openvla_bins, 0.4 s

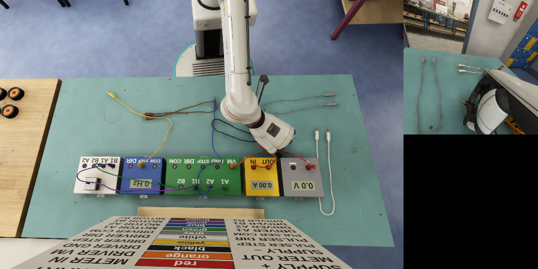R 277 -9 795, 21 8 97, 81 54 -22, 0, tips 24 52 154, 26 77 157, 9 62 96, -14 59 86, -30 57 77. Base. Camera 774, -5 -32 -95

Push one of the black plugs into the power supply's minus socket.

128 126 120 128 128 128 0 128 128 128 128 128 128 128 128 128 128 128 128 128 128 128 128 128 128
